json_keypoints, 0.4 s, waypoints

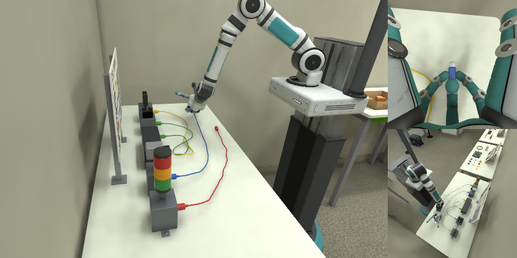R 512 -301 56, 8 -70 -71, -65 50 -57, 90, tips 0 -125 122, 111 -36 130, 10 10 145, 12 -17 93, -13 -6 145. Base. Camera 838 958 597, -23 -86 -46, -97 24 5
{"arm": {"points": [502.6, -217.0, 140.7, 548.3, -328.8, 87.0, 476.1, -273.5, 24.2], "thumb": [0.0, -125.3, 122.1], "index": [111.5, -36.5, 129.7], "middle": [9.5, 9.6, 145.0], "ring": [12.1, -17.1, 93.1], "little": [-12.5, -6.2, 145.1]}, "base": [0.0, 0.0, 0.000]}

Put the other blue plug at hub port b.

{"arm": {"points": [519.1, -199.2, 154.9, 605.3, -276.7, 97.8, 528.1, -262.7, 42.7], "index": [111.7, -36.6, 129.5], "middle": [0.7, 2.5, 139.0], "ring": [11.8, -16.6, 93.5], "little": [-2.2, 0.3, 138.6]}, "base": [-0.1, 0.0, 0.000]}
